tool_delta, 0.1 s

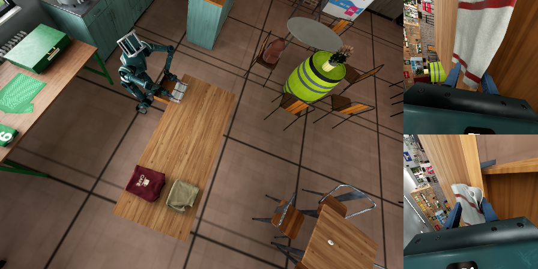R -109 1930 1221, 81 51 -29, -47 86 18, 44. L -24 1928 1456, 80 51 -30, -48 86 18, 44. Base. Camera 2724, 14 93 35, 99 -15 0

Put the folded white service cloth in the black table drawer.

R500499497501500499500 L500500497501500500500 B500500500
